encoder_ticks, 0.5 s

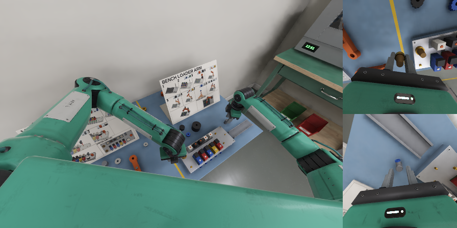R joints 43 38 -51 86 55 -92 128, 618 -288 55, 0 0 -100, -100 6 0, 36. L joints 73 20 -112 126 59 -78 129, 316 29 78, 0 0 -100, 29 -96 0, 28. Torso joints 754. Base. Camera 128 10 715, 58 8 -81, 14 -99 0
2538,2481,1465,3023,2669,1003,3506,36,2875,2275,773,3480,2725,1157,3515,28,754,0,0,2048

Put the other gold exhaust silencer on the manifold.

2539,2481,1465,3025,2669,1001,3507,36,2891,2105,785,3388,2786,1154,3356,18,752,0,0,2048
